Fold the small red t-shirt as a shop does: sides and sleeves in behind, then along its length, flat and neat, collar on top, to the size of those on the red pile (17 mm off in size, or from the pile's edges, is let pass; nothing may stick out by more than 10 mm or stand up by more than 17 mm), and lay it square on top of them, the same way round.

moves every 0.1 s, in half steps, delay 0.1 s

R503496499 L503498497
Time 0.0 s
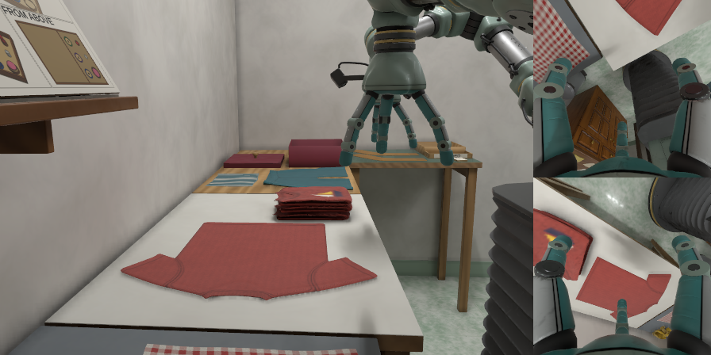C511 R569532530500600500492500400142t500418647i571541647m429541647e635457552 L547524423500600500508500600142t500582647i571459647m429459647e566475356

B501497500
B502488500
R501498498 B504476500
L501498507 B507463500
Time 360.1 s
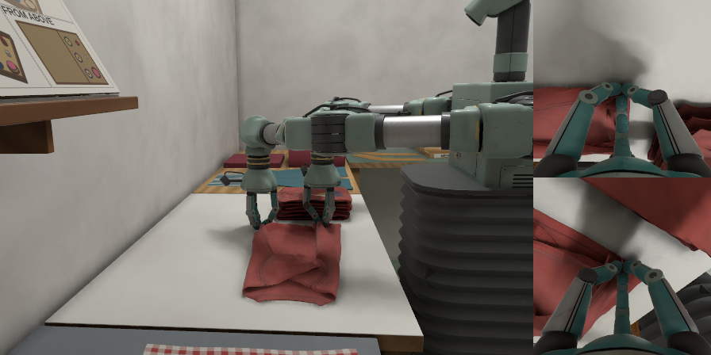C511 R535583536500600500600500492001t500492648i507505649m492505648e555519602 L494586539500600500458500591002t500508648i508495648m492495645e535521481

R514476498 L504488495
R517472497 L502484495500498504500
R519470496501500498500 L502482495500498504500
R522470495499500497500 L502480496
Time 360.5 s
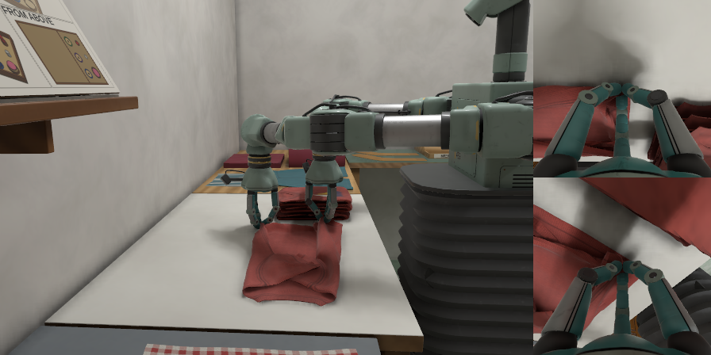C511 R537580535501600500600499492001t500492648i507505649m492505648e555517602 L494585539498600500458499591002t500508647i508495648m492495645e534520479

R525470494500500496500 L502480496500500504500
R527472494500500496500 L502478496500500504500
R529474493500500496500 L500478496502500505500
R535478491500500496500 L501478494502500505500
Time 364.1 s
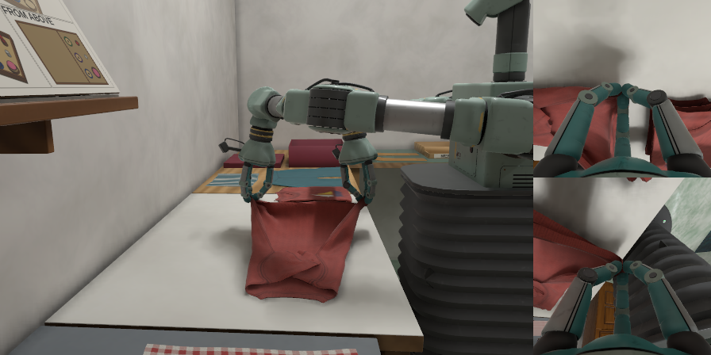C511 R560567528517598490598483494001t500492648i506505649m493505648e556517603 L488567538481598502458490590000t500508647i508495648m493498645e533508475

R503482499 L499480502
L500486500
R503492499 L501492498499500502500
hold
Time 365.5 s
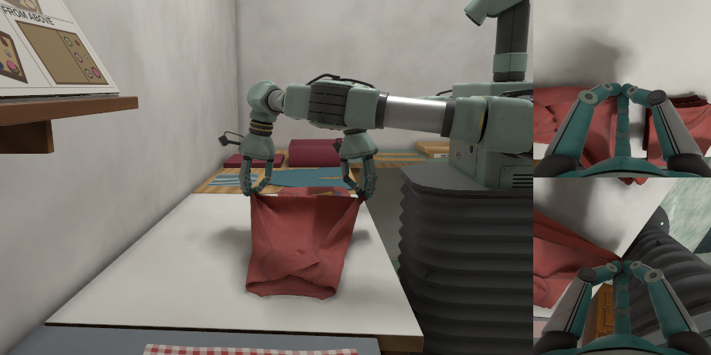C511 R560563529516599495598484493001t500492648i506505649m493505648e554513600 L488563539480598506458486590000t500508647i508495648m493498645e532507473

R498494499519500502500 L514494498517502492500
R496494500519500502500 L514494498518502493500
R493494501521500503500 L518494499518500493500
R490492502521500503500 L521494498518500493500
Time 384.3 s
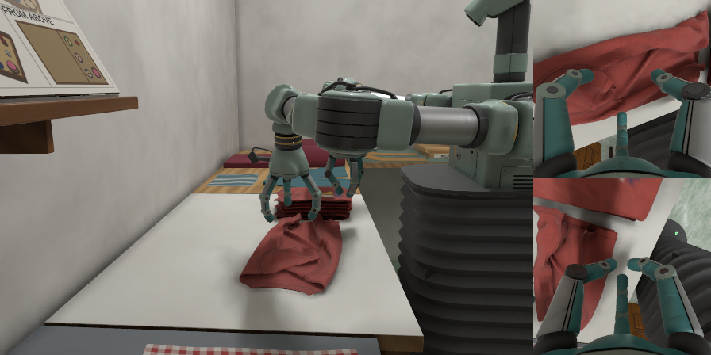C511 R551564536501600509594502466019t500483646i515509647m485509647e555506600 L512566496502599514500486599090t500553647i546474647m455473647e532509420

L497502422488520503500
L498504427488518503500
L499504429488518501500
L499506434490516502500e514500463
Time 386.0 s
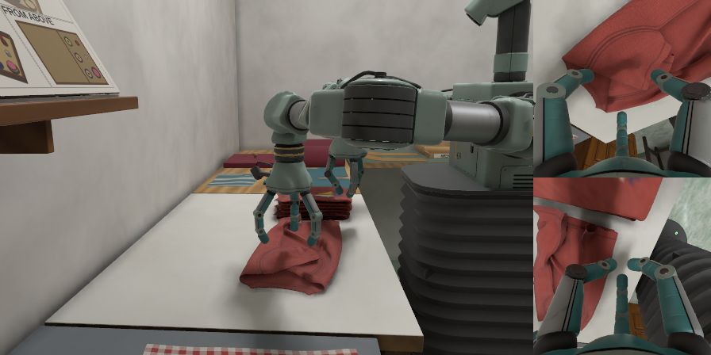C511 R551564536501600509594502466019t500483646i515509647m485509647e555507600 L510571470500600500522500598090t500553647i546474647m455473647e538507406

L501550498499500502500
L499552497
L501546498
L501540498
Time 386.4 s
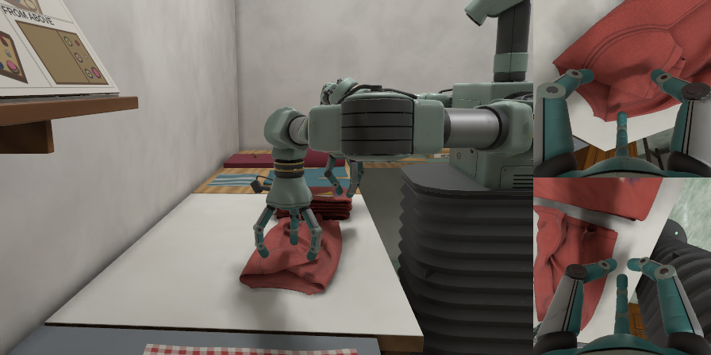C511 R551564536501600509594502466019t500483646i515509647m485509647e555507600 L510579470500600500522500598090t500553647i546474647m455473647e538511406

L501532498
L503526499
hold
hold
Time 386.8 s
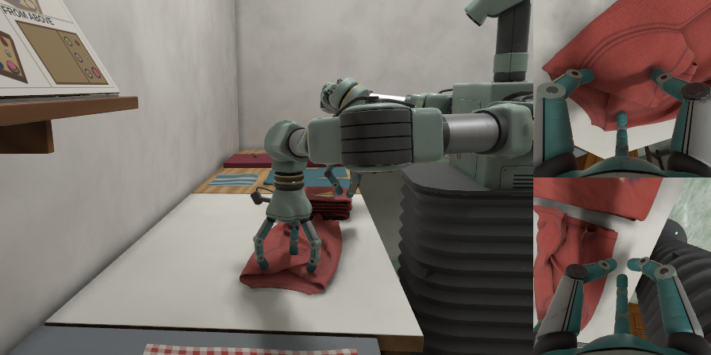C511 R551564536501600509594502466019t500483646i515509647m485509647e555507600 L510584470500600500522500598090t500553647i546474647m455473647e538515406

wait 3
L503500499
L503500497500498500500
L505500494500496500500
L506500492500494500500
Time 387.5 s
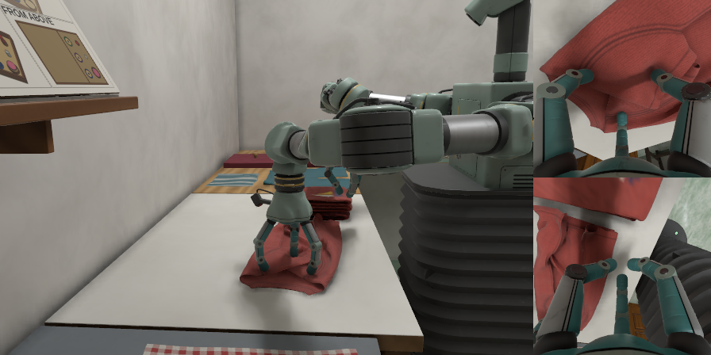C511 R551564536501600509594502466019t500483646i515509647m485509647e555507600 L510585469500600500522500598090t500553647i546474647m455473647e538516406

L505500489500492500500m499500500
L506500487500490500500
L507500485500490500500t500499500
L505500485500490500500
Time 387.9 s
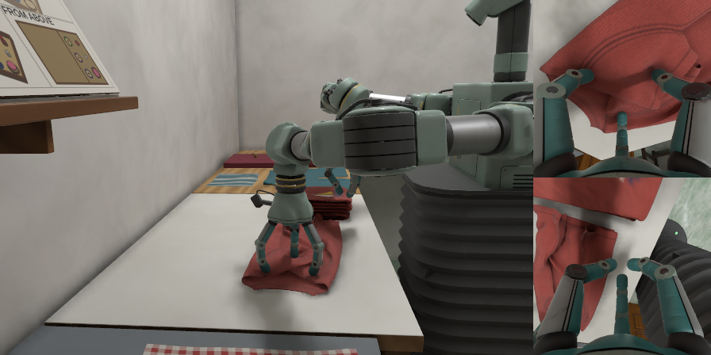C511 R551564536501600509594502466019t500483646i515509647m485509647e555507600 L511585468500600500518500598090t500554647i546474647m454474647e538516404

L506500483500488500500
L504500480498488499500
L505498478498488499500t500498499
L504498476
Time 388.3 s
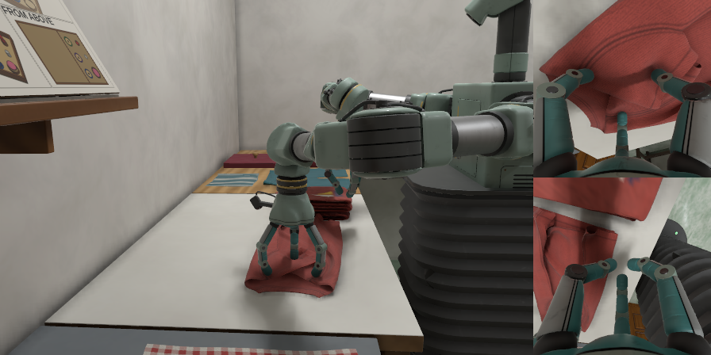C511 R551564536501600509594502466019t500483646i515509647m485509647e555507600 L511585465500600500512500599090t500554647i546474647m454474647e540516402

L504498476499494502500
L503500473499496502500i500499499
L501500472500496500500
L502498470500496500500t500499501
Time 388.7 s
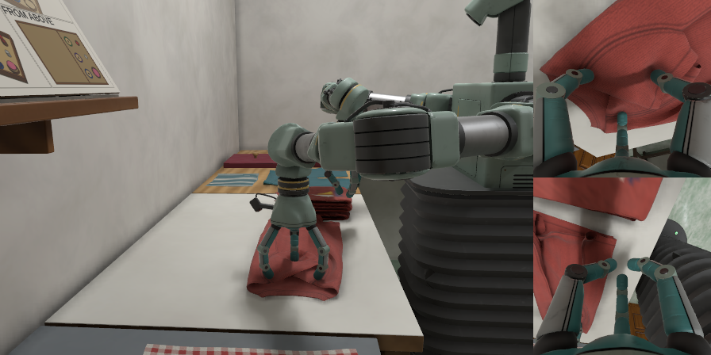C511 R551564536501600509594502466019t500483646i515509647m485509647e555507600 L512585461500600500508500600089t500553646i546474646m454474647e542516398

L502498470
L502498470
L501500472500498500500
L501500472i500500501m499499499
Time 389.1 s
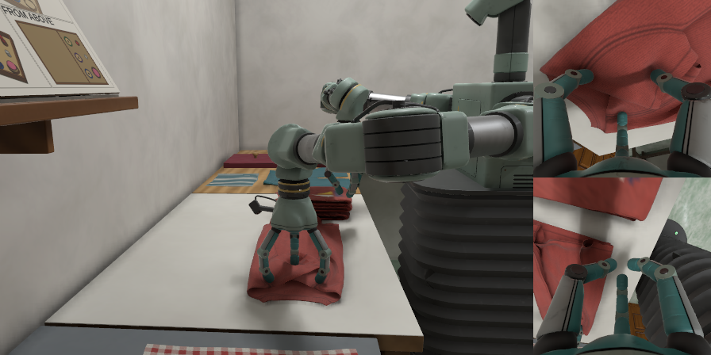C511 R551564536501600509594502466019t500483646i515509647m485509647e555507600 L512585457500600500507500600090t500553647i546473646m454474647e544516395

L501500474
L500498476498498499500t500499500
L501498478
L500498480
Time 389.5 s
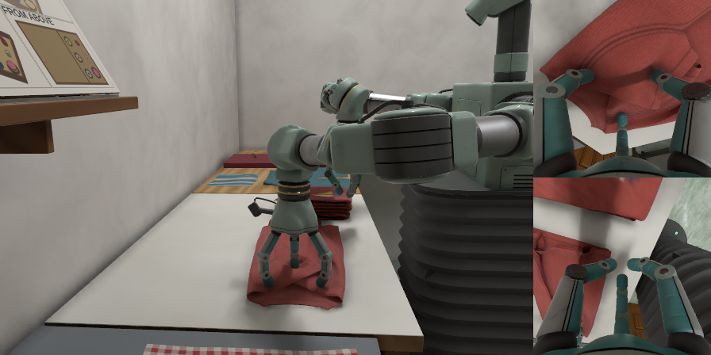C511 R551564536501600509594502466019t500483646i515509647m485509647e555507600 L511585453500600500506500600090t500553647i546474647m454473646e546516393

Lm500500501
Lm501500501
L503500499499500502500
hold
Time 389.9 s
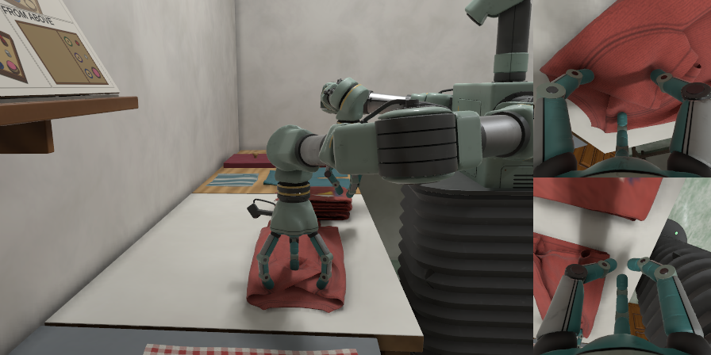C511 R551564535501600509594502466019t500483646i515509647m485509647e555507600 L511585451500600500506500600090t500553647i546474647m454473647e547516391

hold
hold
R494498499499498502500t500496500i504502500m496502500 L502490501500498500500t500496500i497502500m504502500
R485498500497496501500t500493500i506503500m494503500 L502482501t500488500i490506500m510506500
R473498501497494501500m495503500 L503470503i490506500m510506500
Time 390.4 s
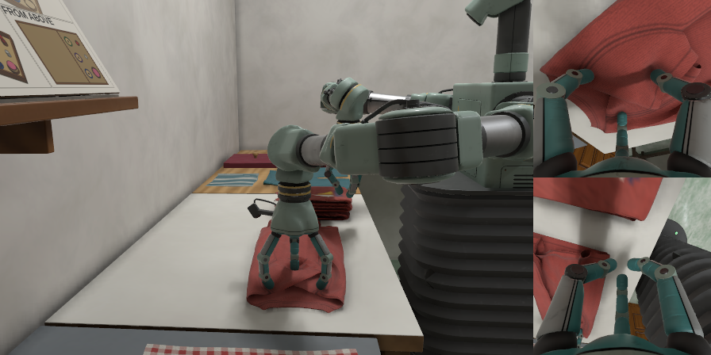C511 R550564535501600509594502466022t500481646i516510647m483510647e555507600 L511585451500600500505500600087t500551647i545474647m455474647e547516391

R467498501496492500500 L504464506500498500500t500488500i490506500m510506500
R462498503496490500500 L503460508500496500500t500488500i489506500m510506500
R458500501494488499500 L505462509500494500500t500488500i489506500m511506500
R453500501493488501500 L505464509500490500500t500488500i489506500m511506500
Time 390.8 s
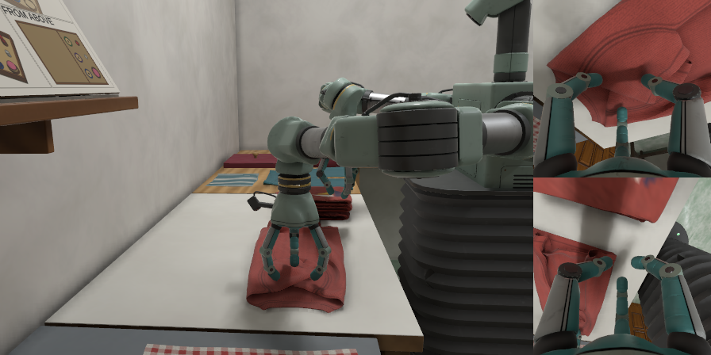C511 R546564535500600507595502469032t500476646i521512647m479512647e555507600 L512581452500600500504500600061t500537647i534481647m466481647e547514391

R447502501493488501500 L506466511500486500500t500494500i495503500m505503500
R445502500493488501500 L505468513500482500500t500496500i495503500m505503500
R443502501493486501500 L507470514500480500500t500495499i494504498m506504498
R439502499493486501500 L506472516500478500500t500487495i484509493m516509493
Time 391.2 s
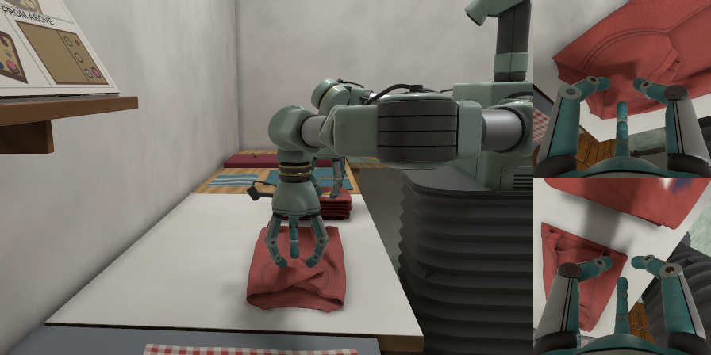C511 R537564535500600503597501476032t500476646i521512647m479512647e555507601 L512575453500600500496500600038t500526647i523487647m476486647e546511392

R438502501493486501500 L508472517500476500500t500499500i499500500m501501500
R437502498495488502500 L508474517500476500500t500504501m497498502
R437504498497490501500 L508474517500476500500
R437506498499492502500 L509476519500478500500t500503501
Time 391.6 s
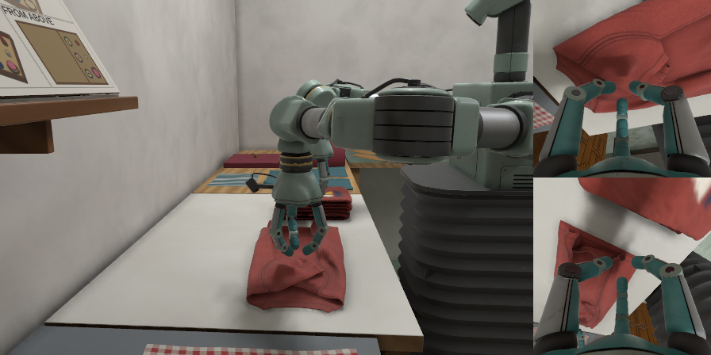C511 R528565535500600500598500483032t500476646i521512647m479512647e555507600 L513572455500600500486500599027t500522646i518489645m482489645e546510393

R440506497500492500500 L509478519500478500500
R442508498 L511482520500478500500
R444508497499494502500 L508484521500478500500
R449508497499494502500 L509488519500480500500
